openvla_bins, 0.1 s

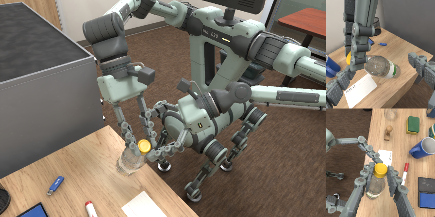R -46 75 486, 27 93 26, -79 37 -50, 30. L -46 71 542, -88 44 15, -20 -65 74, 116. Camera 581, 7 -76 -65

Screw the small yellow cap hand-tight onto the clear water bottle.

126 125 130 124 130 126 0 128 128 128 128 128 128 255
